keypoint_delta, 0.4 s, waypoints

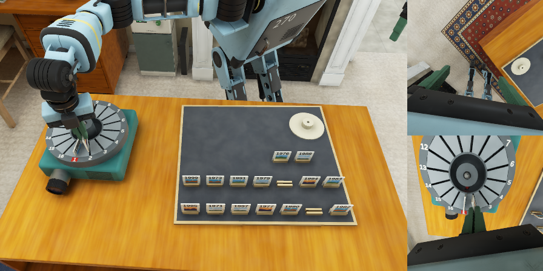R -325 652 498, 1 100 0, 95 -1 31, 2. L 605 535 802, 0 100 0, -83 0 -56, 110. Base. Camera 818, 0 80 60, 100 0 0

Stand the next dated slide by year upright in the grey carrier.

R501502500504500502495500499 L500500500 B500500500
